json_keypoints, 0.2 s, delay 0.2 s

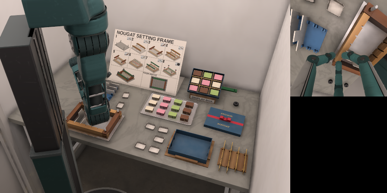R 45 331 95, -1 -2 -100, -54 -84 2, 20, tips 0 -19 152, 16 9 152, -16 9 152. Base. Camera 119 -835 1012, 13 77 -63, 99 -17 0
{"arm": {"points": [46.3, 333.6, 214.6, 55.5, 348.2, 94.2, 33.8, 314.5, 95.1], "thumb": [0.0, -18.8, 152.5], "index": [15.8, 9.1, 152.2], "middle": [-15.7, 9.1, 152.3]}, "base": [0.0, 0.0, 0.000]}

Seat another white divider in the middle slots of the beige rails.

{"arm": {"points": [74.3, 392.0, 215.0, 92.2, 400.0, 94.9, 56.2, 381.9, 95.1], "thumb": [0.0, -19.2, 152.5], "index": [16.2, 9.7, 152.2], "middle": [-15.5, 9.2, 152.3]}}
